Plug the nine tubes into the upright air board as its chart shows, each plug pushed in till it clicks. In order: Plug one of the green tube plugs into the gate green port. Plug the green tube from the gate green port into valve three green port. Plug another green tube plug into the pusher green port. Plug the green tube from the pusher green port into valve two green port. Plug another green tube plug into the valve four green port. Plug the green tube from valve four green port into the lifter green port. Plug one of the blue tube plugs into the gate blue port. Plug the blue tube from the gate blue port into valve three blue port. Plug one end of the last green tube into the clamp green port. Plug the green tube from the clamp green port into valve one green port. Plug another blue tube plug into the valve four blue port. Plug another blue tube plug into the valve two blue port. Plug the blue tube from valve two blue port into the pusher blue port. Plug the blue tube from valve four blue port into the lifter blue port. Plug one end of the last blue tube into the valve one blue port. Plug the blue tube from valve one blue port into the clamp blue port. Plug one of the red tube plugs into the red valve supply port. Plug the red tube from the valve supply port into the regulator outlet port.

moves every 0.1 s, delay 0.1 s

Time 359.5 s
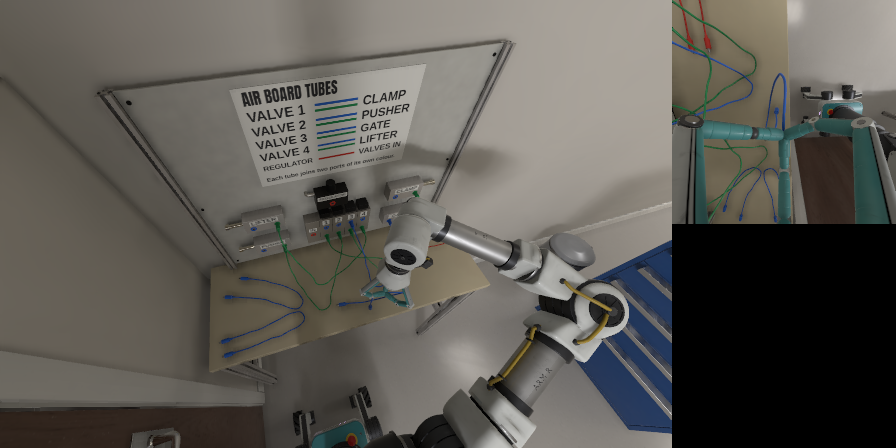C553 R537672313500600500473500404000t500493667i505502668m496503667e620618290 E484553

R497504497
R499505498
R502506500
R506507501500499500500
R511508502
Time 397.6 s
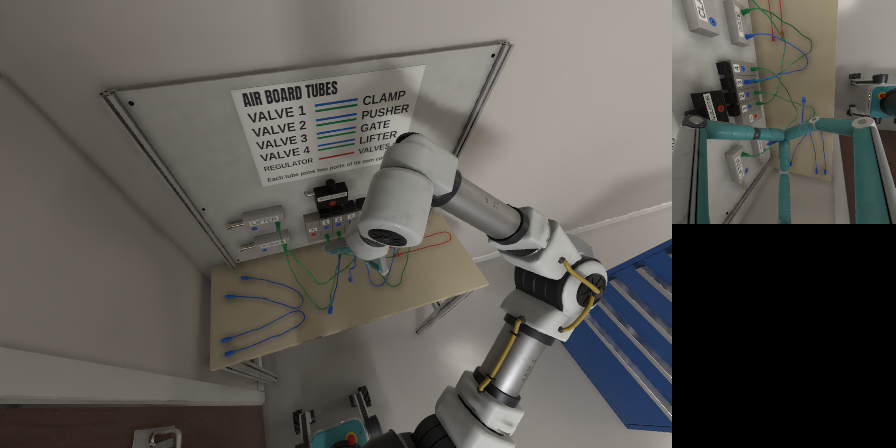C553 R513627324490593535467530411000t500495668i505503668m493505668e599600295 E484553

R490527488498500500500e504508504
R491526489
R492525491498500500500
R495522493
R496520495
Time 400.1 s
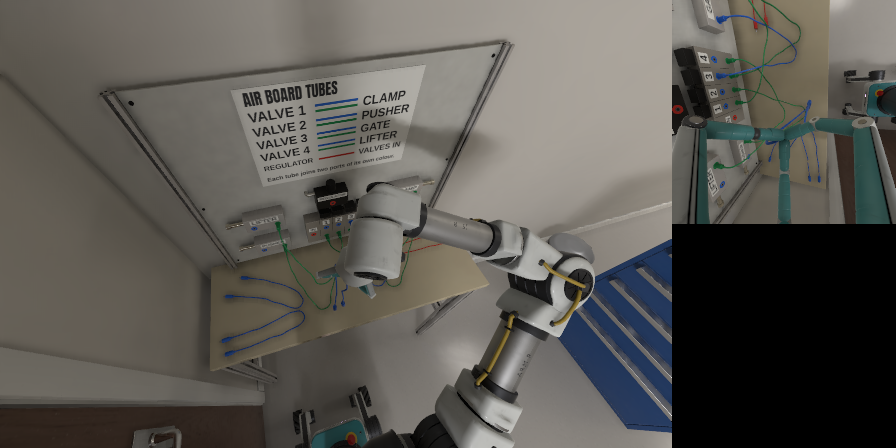C553 R510645319490594532467527410000t500495668i505503668m493505668e601605298 E484553

hold
hold
hold
hold
hold
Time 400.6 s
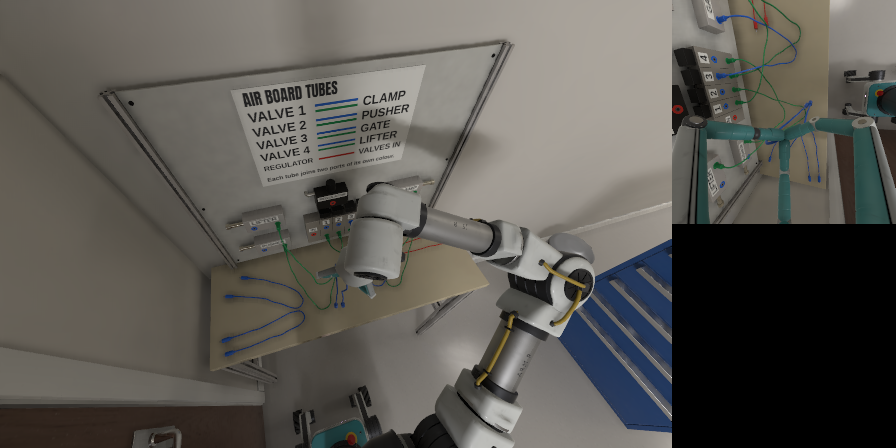C553 R510645319490594532467527410000t500495668i505503668m493505668e601605298 E484553

hold
hold
hold
hold
hold
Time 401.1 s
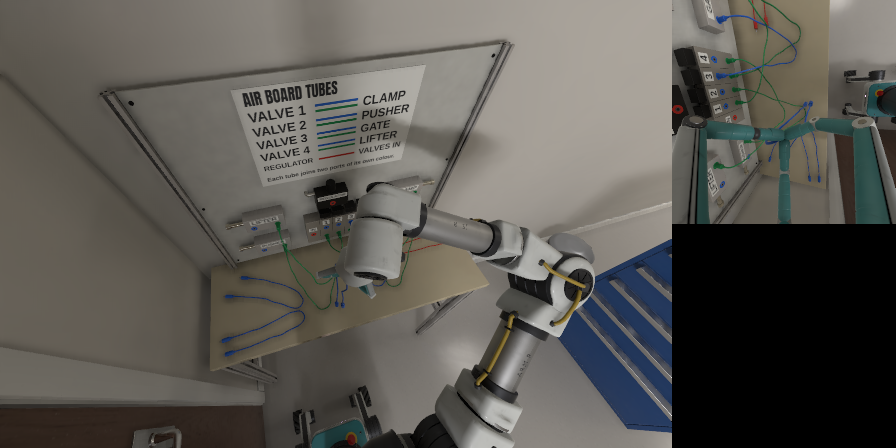C553 R510645319490594532467527410000t500495668i505503668m493505668e601605298 E484553

hold
hold
hold
hold
hold
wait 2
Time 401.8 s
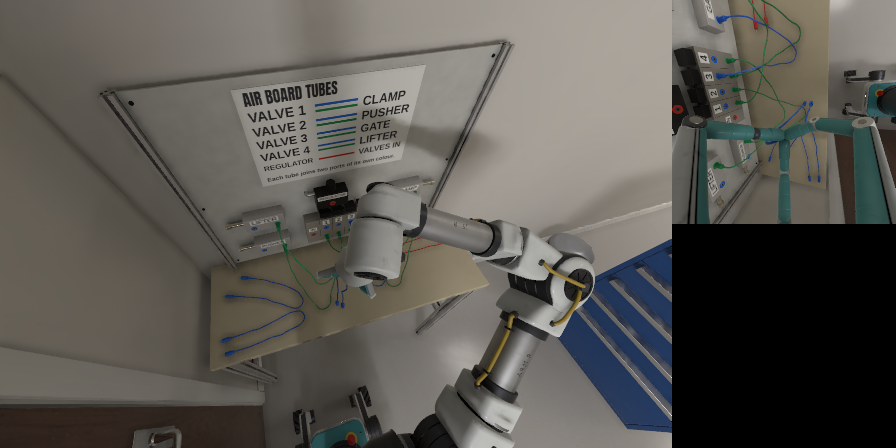C553 R510645319490594532467527410000t500495668i505503668m493505668e601605298 E484553

hold
R501505499
R502511499499500499500
R504517499
R505518499
R507517498499500500500
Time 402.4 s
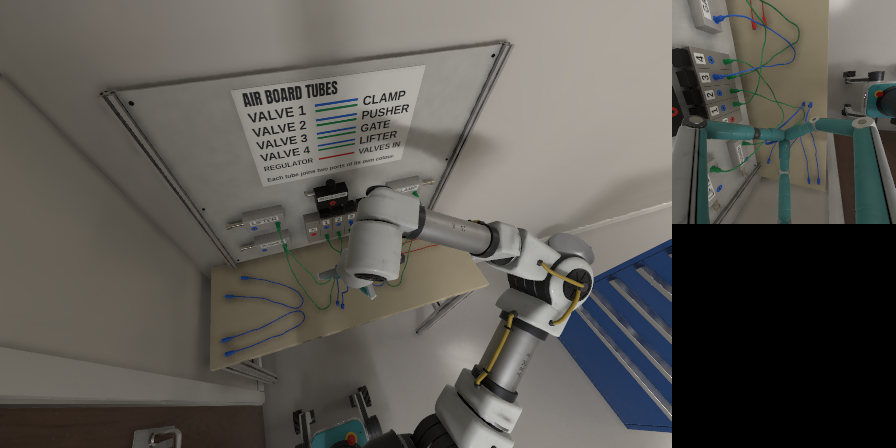C553 R510648319490594532467527410000t500495668i505503668m493505668e601606299 E484553

R510516497498499500500
R512516497
R514515496498500499500
R515515495498500499500e517513495
R515515495498500499500e516512494
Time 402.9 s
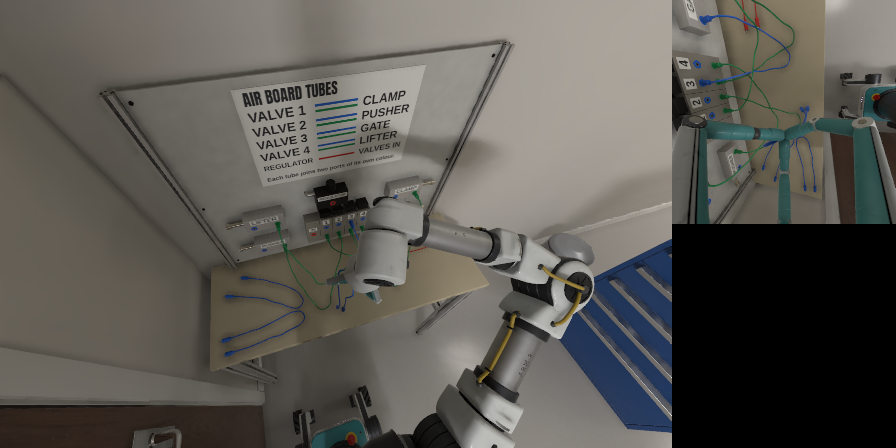C553 R515656318490595530468525409000t500495668i505503668m493505668e606611299 E484553

R515515496498500499500
R516515496497500499500
R516515497
R517515499497500499500
R518515500
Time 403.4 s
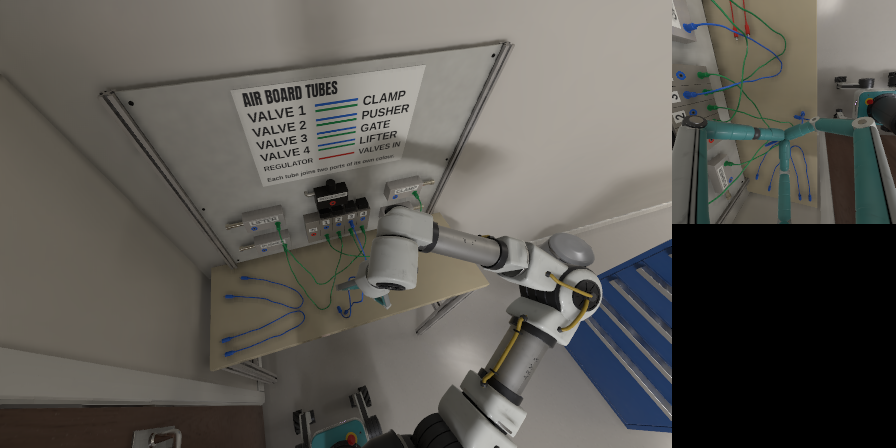C553 R522662317492596526468522408000t500495668i505503668m493505668e613616297 E484553

R519515502497500499500
R521517503497500499500
R523518505497500499500
R526520506497500499500
R528521507497500499500
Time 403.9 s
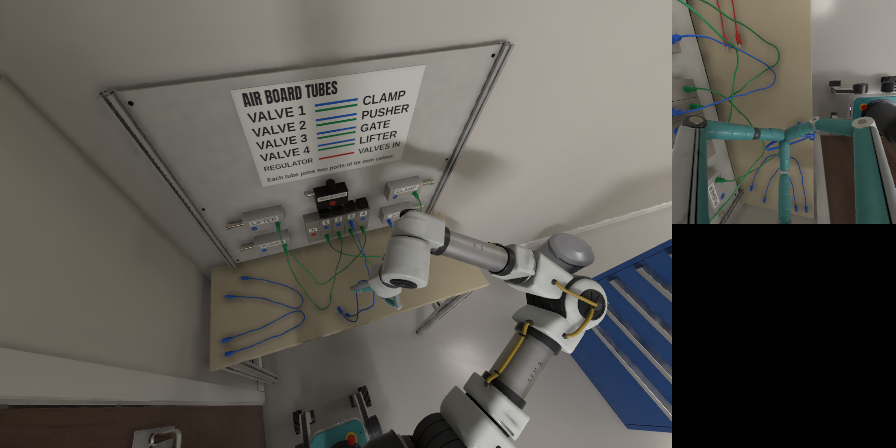C553 R530670318493597522468519407000t500495668i505503668m493505668e620624294 E484553

R530522507497500499500
R530523507497500498500
R530523508497500498500
R530524508497500498500
R529525508496501499500
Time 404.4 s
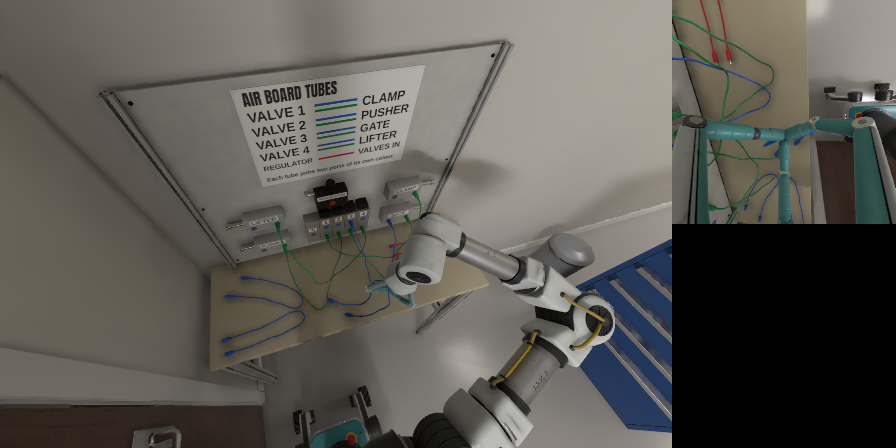C553 R542679322494598518469515406000t500495668i505503668m493505668e629634289 E484553

R528526508496501499500
R526526508496500498500
R526527508496500498500
R525527508496500498500
R525528508496500498500
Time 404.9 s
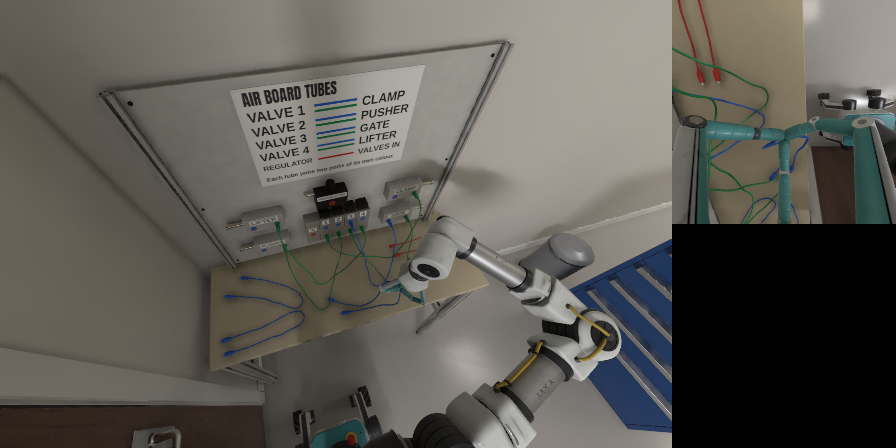C553 R554691325496599512468510406000t500495668i505503668m493505668e635642283 E484553

R524528508496500498500
R523527508496500498500
R520525507496500499500
R518524506496500499500
R516524505495500498500
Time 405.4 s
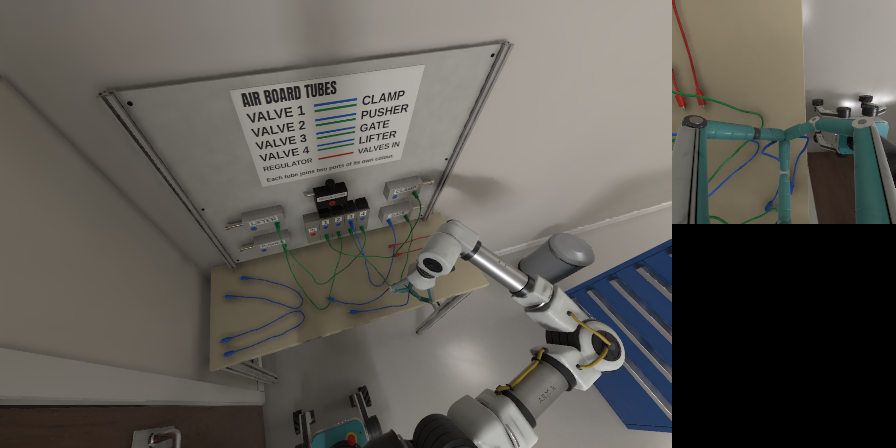C553 R564702329498600506469505405000t500495668i505503668m493505668e639648278 E484553

R514522505495500498500
R510515503
R505507501
hold
hold
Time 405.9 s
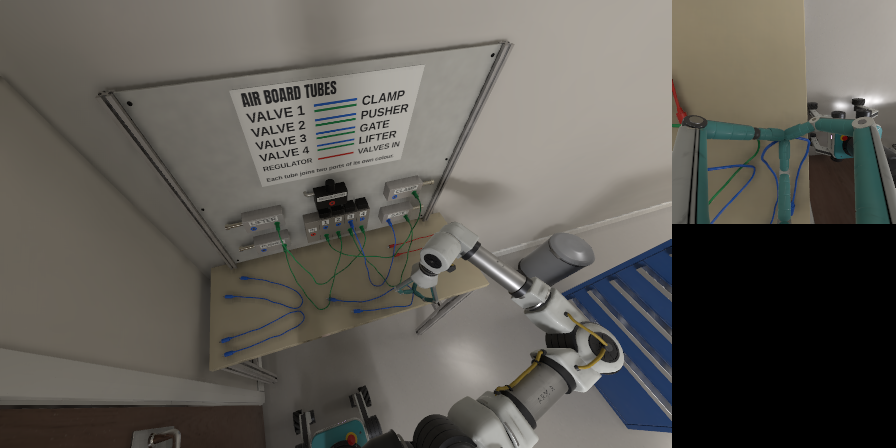C553 R569711330500600500469500405000t500495668i505503668m493505668e639650277 E484553

R499499499
hold
R501501501
R506504504
R510508506
R512509507
R512510507
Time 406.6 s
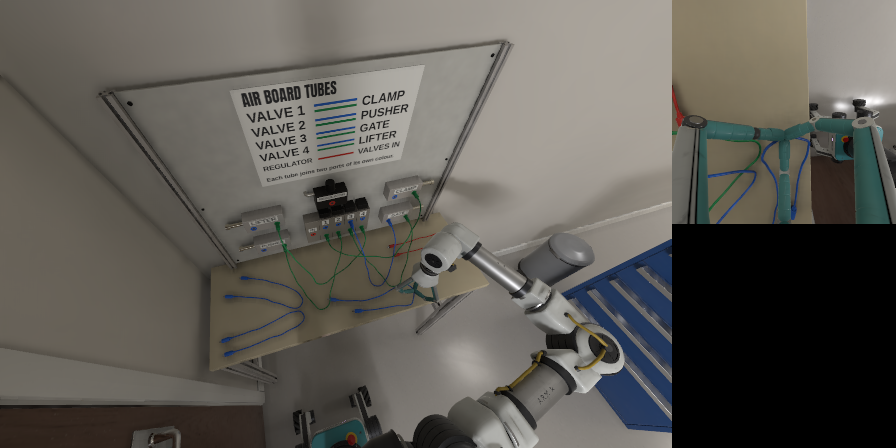C553 R571712332500600500469500405000t500495668i505503668m493505668e640651276 E484553

R511511506
R510512505
R508512504
R506512503
R506512501
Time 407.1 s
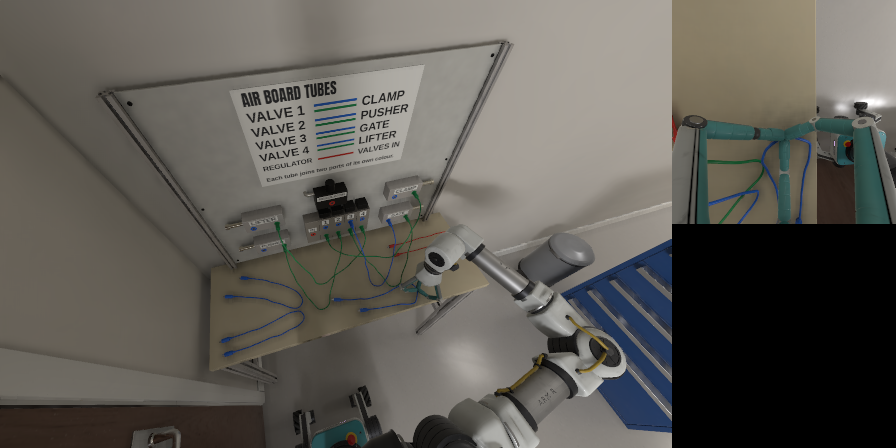C553 R576717335500600500469500405000t500495668i505503668m493505668e641653274 E484553

R504510501
hold
hold
R500500499
hold
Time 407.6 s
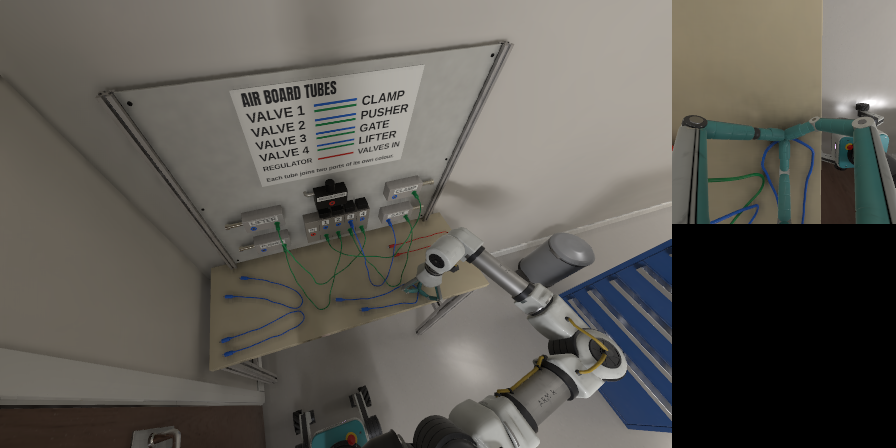C553 R577721336500600500469500405000t500495668i505503668m493505668e641653273 E484553

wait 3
Rt500502497i496498496m505496496
Rt500497498i502501498m500499498
Rt500493499i505503499m497501499
Rt500493501i506504501m497502500
Rt500494501m497503500
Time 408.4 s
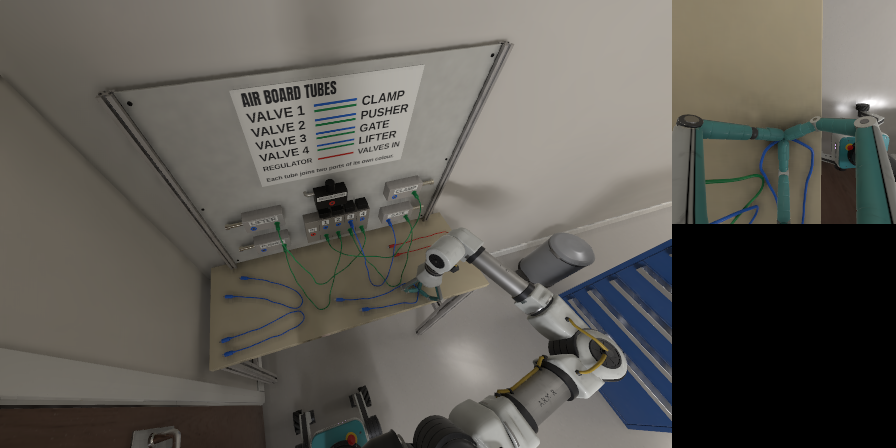C553 R577722335500600500469500405005t500492666i507504666m491504667e641654273 E484553

Rt500498501m499501501
hold
R499497499t500501500
R499494499
R499491499
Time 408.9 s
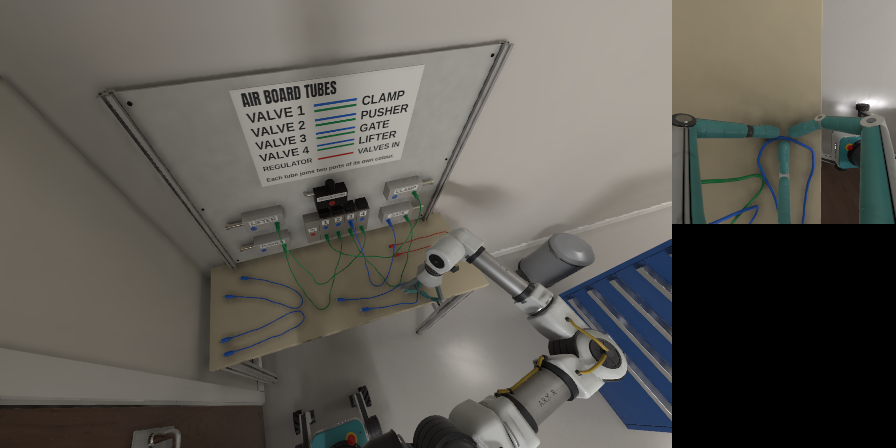C553 R577721335500600500469500405013t500487668i511506668m489506668e641654273 E484553

R499487499
R499483499
R499476499
R499470498e499493502
R499463499e499491503
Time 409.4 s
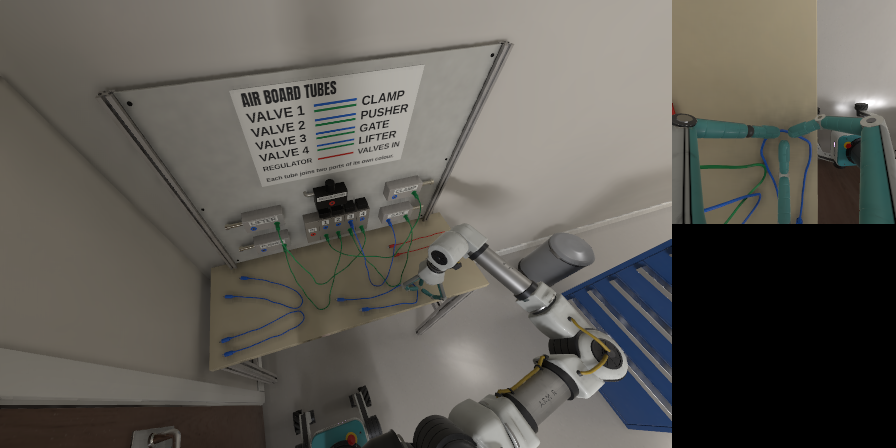C553 R577715336500600500469500405013t500487668i511506668m489506668e641653274 E484553

R499462498e498491504
R499471499e498494504
Re499498502
R500493499
hold
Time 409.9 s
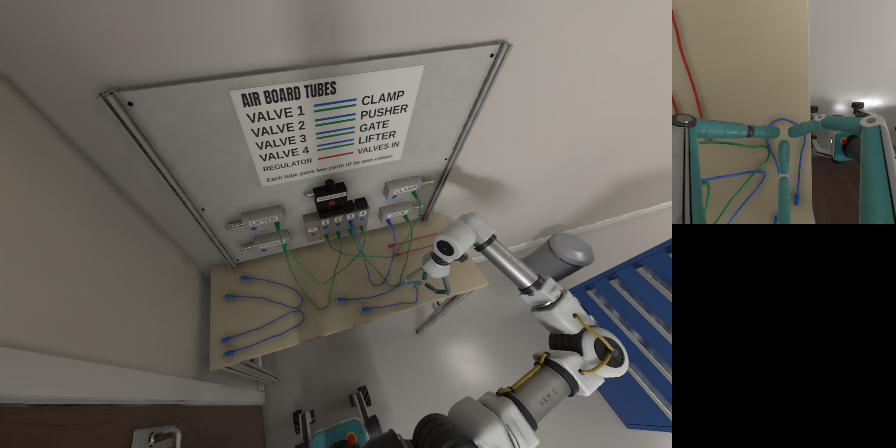C553 R577704336500600500469500405013t500487668i511506668m489506668e640650275 E484553

hold
hold
R491499497502493499500
R482499496504485499500
R475499495506479499500
R473499495507477499500
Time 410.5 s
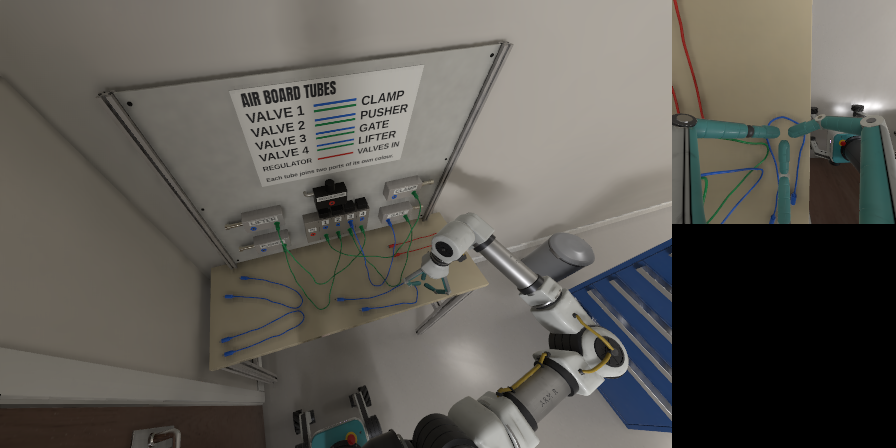C553 R575704335500600502475502403013t500487668i511506668m489506668e639650276 E484553

R474499495507476499500
R474499495507476500500
R474499495507476500500
R474499494507476501500e501498500
R474499494508476501500e501499499
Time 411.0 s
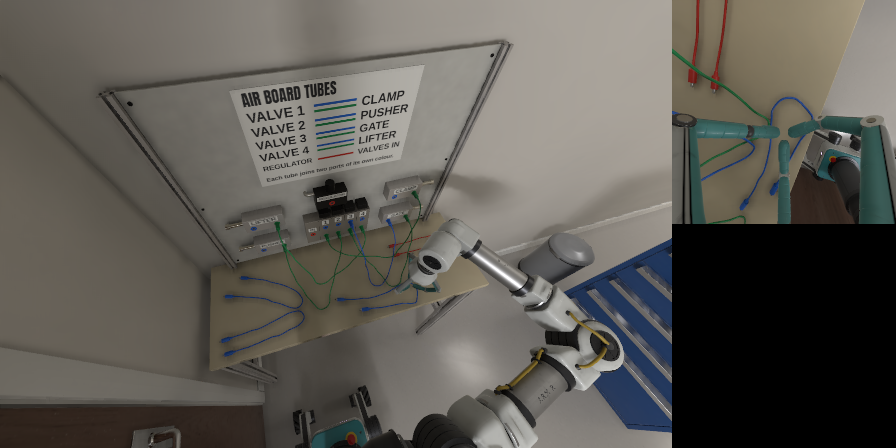C553 R565704334499599511508511401013t500487668i511506668m489506668e638648278 E484553

R473499494507477502500e501499498
R473500494507477503500e501501498
R473499495507476503500e502502498
R474499495507476504500e502503497
R474499495506476504500e503503497
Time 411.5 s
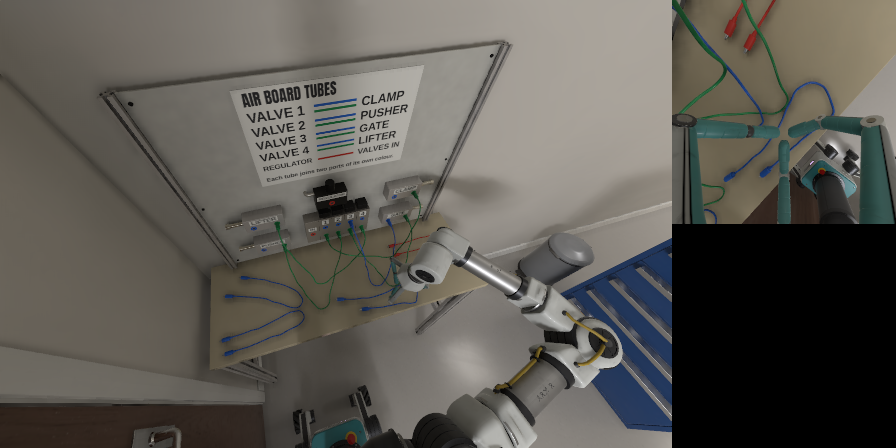C553 R554705333491598520540522411013t500487668i511506668m489506668e638648279 E484553

R474499495506477504500
R474499494506477505500
R474498495506476505500
R474499495505476506500
R474499495505476506500
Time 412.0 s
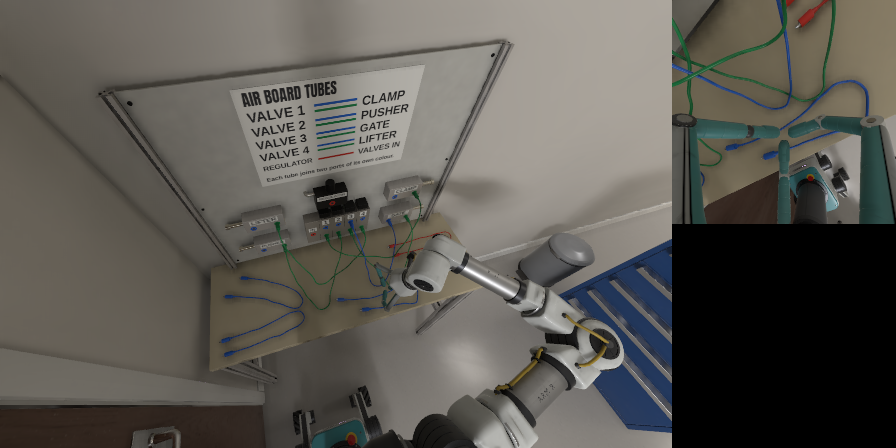C553 R543704331479595523565532431013t500487668i511506668m489506668e638648279 E484553

R474499495504476506500
R474499495504476506500
R474499495504477507500
R474499495503477507500
R474499495503477507500
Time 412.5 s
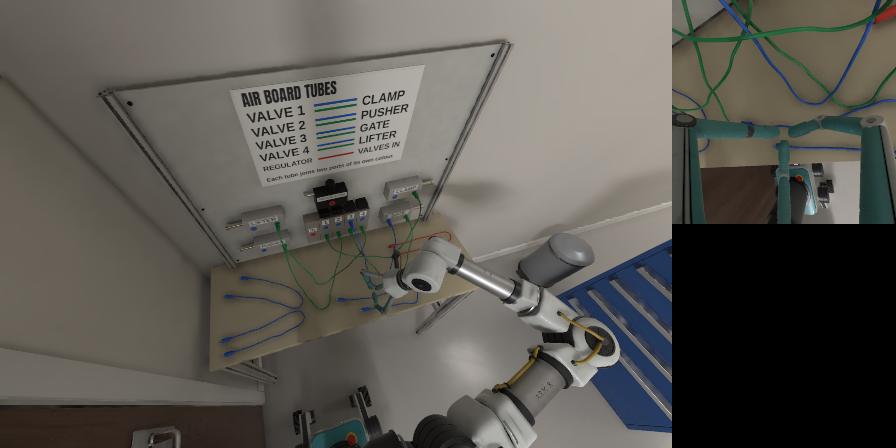C553 R531704329464591519581541459013t500487668i511506668m489506668e637649280 E484553

R473500495502476507500
R473500495502476508500e495500508
R473500496502476508500
R475500496501478508500
R481500497501484506500
